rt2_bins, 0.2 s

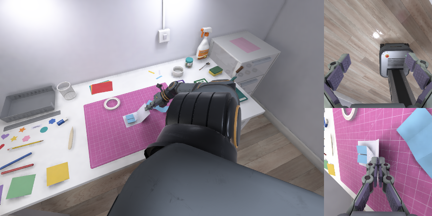R 382 -564 62, 64 29 -71, -51 -53 -68, 0. L 531 216 123, 0 0 -100, 0 -100 0, 106. Camera 81 -71 789, 24 -57 -78, -92 -39 0

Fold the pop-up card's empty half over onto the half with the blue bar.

0 135 135 135 109 147 128 255 128 128 128 128 128 128 0
